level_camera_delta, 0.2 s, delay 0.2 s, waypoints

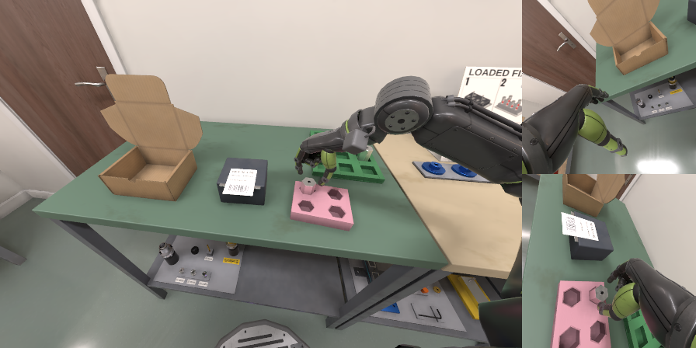R 126 291 326, 0 100 0, -72 0 70, 28, tips 15 17 124, 15 77 125, 6 44 74, -10 40 65, -22 39 57. L -454 229 116, 0 100 0, 13 0 -99, 96, tips 15 12 123, 21 -106 124, 4 -106 125, -13 -107 122, -28 -104 102. Base. Head -8 41. Camera 1232, 0 66 75, 100 0 0

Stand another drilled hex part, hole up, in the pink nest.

R590460560500525500505t500496500i500503500m500500501r500500500l501500502 L500500500 B500501500
